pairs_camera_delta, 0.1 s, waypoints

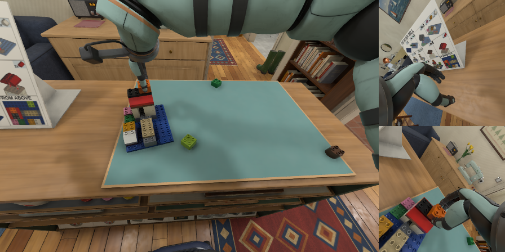R -124 -114 370, -5 62 78, -33 -75 58, 26, tips 13 20 104, 18 58 105, 3 58 105. L -366 6 222, -5 64 77, 74 54 -40, 44, tips 12 -11 104, 18 -67 105, 3 -67 105. Base. Head -9 32. Camera 344, 5 -64 -77

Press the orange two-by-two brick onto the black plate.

R: position x=+0 y=+6 z=+7 rotation rx=-0.6 ry=+0.3 rz=+0.0 grip=-14 thumb thumb_x=+2 thumb_y=+29 thumb_z=-10 index index_x=-1 index_y=-19 index_z=-6 middle middle_x=+0 middle_y=-11 middle_z=-3 | L: position x=+0 y=+0 z=+1 rotation rx=+0.1 ry=-0.2 rz=-0.4 grip=+1 thumb thumb_x=+0 thumb_y=+0 thumb_z=+0 index index_x=+0 index_y=+0 index_z=+0 middle middle_x=+0 middle_y=+0 middle_z=+0 | base forward=+0 left=+0 turn_left=+0.0 | head pan=+0.3 tilt=-0.4
